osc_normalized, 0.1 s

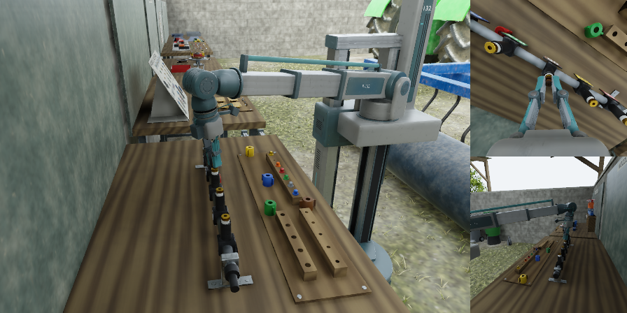R 385 -705 167, -8 13 -99, 85 53 0, 11. Camera 1237 -783 568, -90 15 -41, 16 99 -1

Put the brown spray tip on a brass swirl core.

[0.001, 0.000, -0.006, 0.000, 0.000, 0.000, 0.82]
